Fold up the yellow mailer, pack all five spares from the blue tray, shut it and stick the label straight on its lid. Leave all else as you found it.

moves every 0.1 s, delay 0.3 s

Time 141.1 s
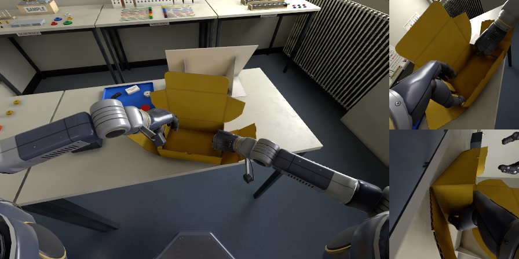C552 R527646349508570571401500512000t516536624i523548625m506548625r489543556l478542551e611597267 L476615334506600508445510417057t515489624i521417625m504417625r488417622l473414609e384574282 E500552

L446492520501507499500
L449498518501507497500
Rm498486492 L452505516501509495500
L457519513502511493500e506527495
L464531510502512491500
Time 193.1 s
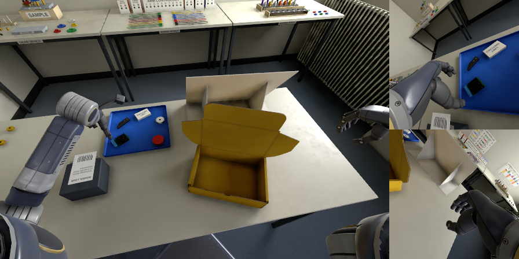C552 R618602325496600508458491590032t515523624i521570625m504570625r488571622l473573609e624563222 L413625349500600500557500418073t515497624i524410625m506409625r490460566l478461559e394608265 E500552

L503525501e508508496
L501522500500499499500m500499500l500500501e506507495
L499518499
L499511499
hold
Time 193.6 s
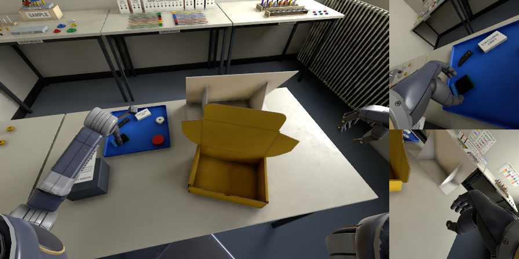C552 R618602325496600508458491590032t515523624i521570625m504570625r488571622l473573609e623563222 L417643352500600500564500423058t515489625i523415625m506415625r490459566l479461559e399614263 E500552

hold
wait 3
L499501498
Lm500499501
hold
Lt500501500
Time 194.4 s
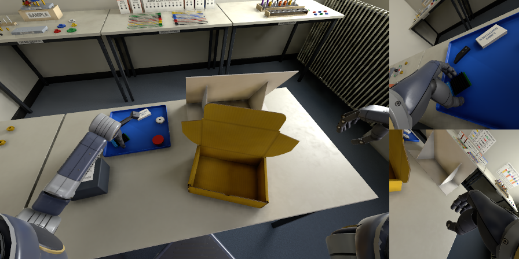C552 R618602325496600508458491590032t515523624i521570625m504570625r488571622l473573609e624563222 L417648352500600500564500423061t515491625i524415625m506415625r490459566l479461560e400616262 E500552

L499501499
Lt500496500i500505500m500505500
hold
Li500505500m500505500
Lt500496500i500505500m500505500
Lt500496500i500505500m500505500
Lt500496500i500505500m500505500
Lt500496500i500505500m500505500
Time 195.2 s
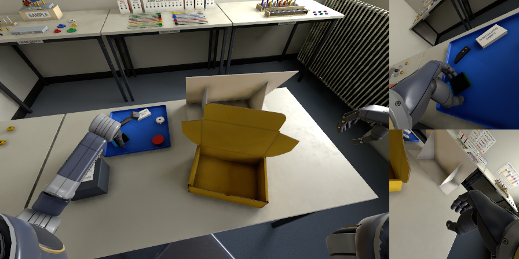C552 R618602325496600508458491590032t515523624i521570625m504570625r488571622l473573609e623563222 L416648352500600500564500423055t515489625i524419625m506418625r490459566l479461560e400616261 E500552

Lt500496500i500505500m500505500
Lt500495500i500505500m500505500
L499497499t500500499i500501500m500505500
L500489499t500499500i500501500m500501500
L499476499t500490499i499505499m500503499r500500499l500500499
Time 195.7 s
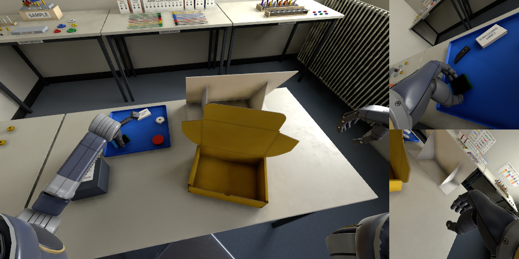C552 R618602325496600508458491590032t515523624i521570625m504570625r488571622l473573609e623563222 L416648352500600500564500423045t515485625i524426626m506425625r490459566l479461560e400616261 E500552

L499464499t501480497i499509498m500506498r500500497l500500497
L500457499t502474494i499512497m500510496l501500497e489482518
L499455499t502476495i499512497m500511496r500500497e488479520
L499465500t502476495i499514497m499512496r500500497l501499497e492484516
L500484500
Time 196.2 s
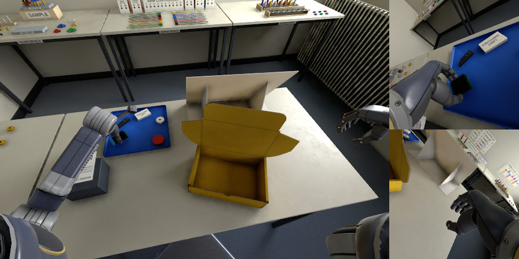C552 R618602325496600508458491590032t515523624i521570625m504570625r488571622l473573609e624563222 L417639351500600500564500423042t515484625i524427626m506427625r490459565l479461559e399613264 E500552

Lr500500497
L499500499i498513497r500500497l500500498
hold
L511498492500505500500r500499497l500500498
L532496481500514500500
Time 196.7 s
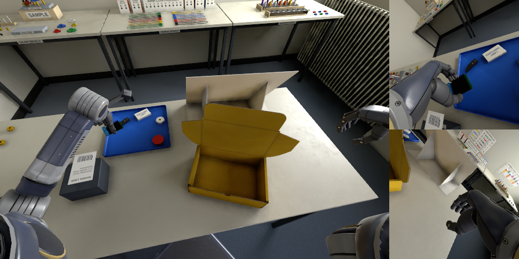C552 R618602325496600508458491590032t515523624i521570625m504570625r488571622l473573609e623563222 L417625352500600500564500423040t515483624i525428625m506428625r490460561l479460555e395607271 E500552

L547495473500520500500e503506495
L552495471500521500500r499499499l500499499e503504498
L552494472500522500500e505503502
L551494472500522500500e506503506
L551495472500522500500r500499499l500499499e507502510
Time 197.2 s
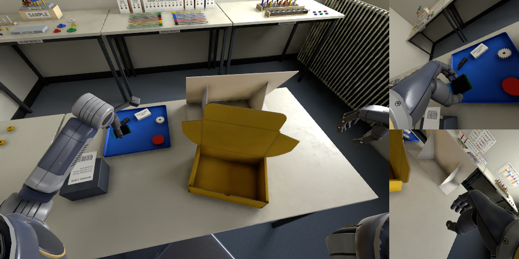C552 R618602325496600508458491590032t515523624i521570625m504570625r488571622l473573609e624563222 L429623345500600500549500413040t515483624i524428625m506428625r490459557l479460552e396609269 E500552

L551495472499522499500e509500515
L551495473499521499500e512499520
L552496475500519500500e517498526
L554498478500516500500e524497532
L555499482500514499500e531497534
